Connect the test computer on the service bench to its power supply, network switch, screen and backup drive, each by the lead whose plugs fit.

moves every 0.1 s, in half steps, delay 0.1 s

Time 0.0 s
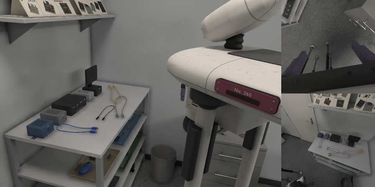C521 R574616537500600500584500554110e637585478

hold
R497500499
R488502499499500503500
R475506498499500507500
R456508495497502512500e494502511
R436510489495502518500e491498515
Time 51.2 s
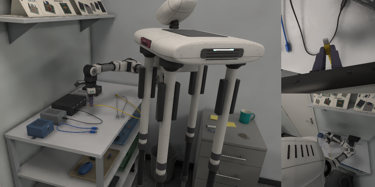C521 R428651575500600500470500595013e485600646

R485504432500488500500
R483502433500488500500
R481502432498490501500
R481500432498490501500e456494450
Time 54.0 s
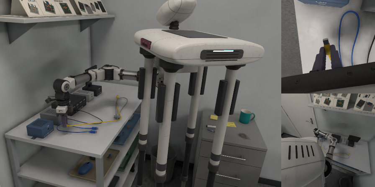C521 R403657521500600500498500600013e453601597

R467514490500530500500
R471512493500528500500
R476510495501524502500
R481508497501520502500
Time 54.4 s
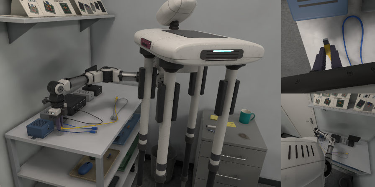C521 R396660519500600500519500598013e452603591

R487508499500514500500
R492504501
hold
hold
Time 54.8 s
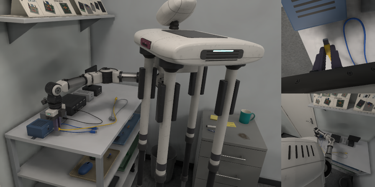C521 R394661519500600500527500596013e452604589

R500500500
hold
hold
hold
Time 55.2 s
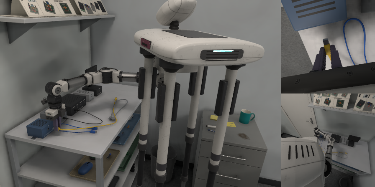C521 R394661519500600500527500596013e452604589

hold
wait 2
R496504500
R493508499
R487512499502502499500
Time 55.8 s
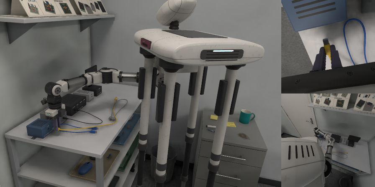C521 R393662519500600500527500596013e452604588

R484512503
R480508504
R477504508501500502500
R480500504
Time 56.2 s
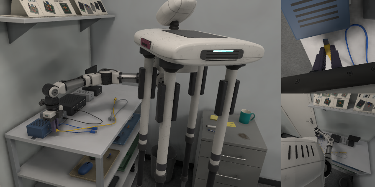C521 R390664520500600501527499596013e451605586

R487500501
hold
hold
hold
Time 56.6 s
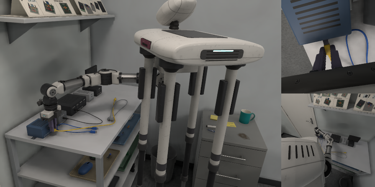C521 R388664520500600501527499596013e451605584

hold
hold
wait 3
R498498501
R497498503
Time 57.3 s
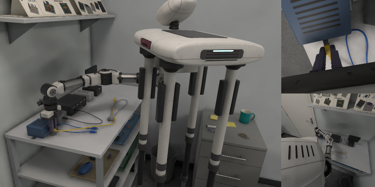C521 R388664520500600501527499596013e451605584

R495498502
R493500503
R492500501
R493500503
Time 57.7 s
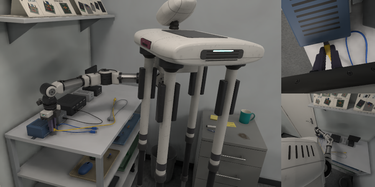C521 R386664521500600501527499596013e451605584

R495500502
hold
R496498502500500500500
hold
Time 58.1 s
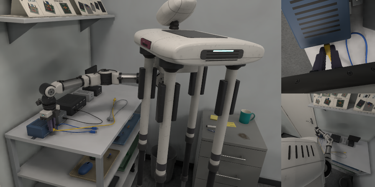C521 R386664521500600501527499596013e451605583

hold
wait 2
R495498502
R492500501
R488500503
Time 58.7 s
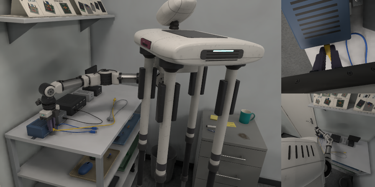C521 R385664521501600501527499596013e451605583

R490500502
R488500503
R486500504
R485500505
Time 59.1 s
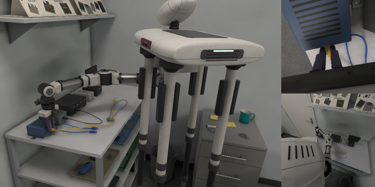C521 R384664521501600501527498596013e451605581

R485500505
R486500504
hold
hold
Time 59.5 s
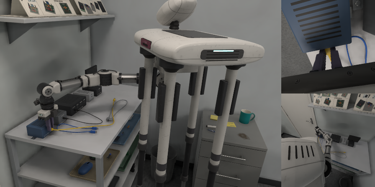C521 R383664521502600501527498596013e451605580

hold
R493500503
R496500502
R499500503
R501500502
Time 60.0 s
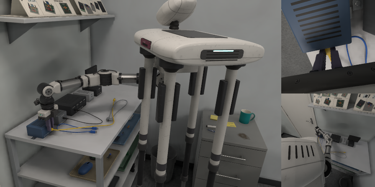C521 R383664521501600501527499596013e451605581

hold
hold
R501500502500500500514
R500500500
R500500500500500500516
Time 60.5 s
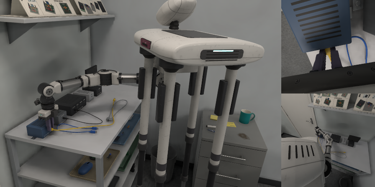C521 R383664521500600501527499596013e451605581

hold
hold
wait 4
R502482499
R505464498
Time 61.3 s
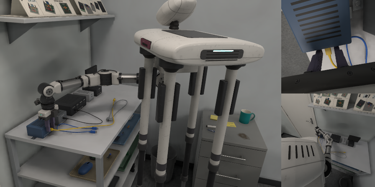C521 R383664521500600501527499596029e451605581

R511458495498498501500e501476513
R515468495496496502500
R522476501496492500500
R526482508497488499500
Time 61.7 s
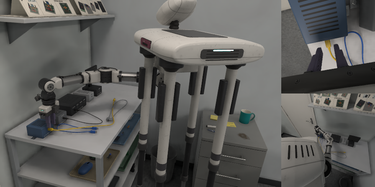C521 R385657521499600500525500597029e451601584

R531486515498482501500
R534488518496476502500
R537490523496470500500e510496552
R536492528497466499500
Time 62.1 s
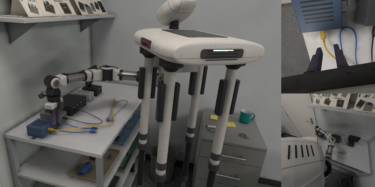C521 R392653523498600497513503599029e452601592

R538492531497464499500
R541492532497462499504
R544494535497462497500
R546496534497462497500
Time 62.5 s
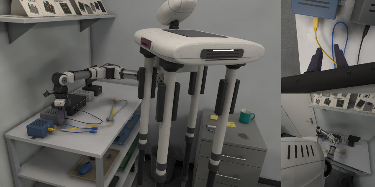C521 R400652529499600495488505599029e455601603

R544498535497462497497e519500548
R543500533497462499500
R541500534497466499500
R538500531497468497500
